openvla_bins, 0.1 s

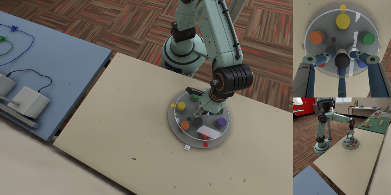R 246 53 628, 6 41 91, 81 -55 20, 46, tips 0 -31 146, 27 16 146, -27 15 147. Base. Camera 703, -6 -42 -91

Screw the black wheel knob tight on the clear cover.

128 128 128 126 110 90 78 128 130 128 127 127 128 131 127 128 128 128 128
